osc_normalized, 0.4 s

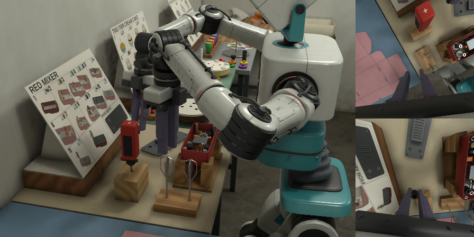R 505 84 971, 7 20 -98, -95 32 0, 19. L 348 331 1048, 0 0 -100, -35 -94 0, 30. Base. Camera 114 1247 1549, 20 -89 -41, -97 -23 1

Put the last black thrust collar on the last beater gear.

[-0.385, 0.071, 0.140, -0.005, 0.002, 0.897, 0.99, 0.000, 0.000, 0.000, 0.000, 0.000, 0.000, 0.53, 0.000, 0.000, 0.000]
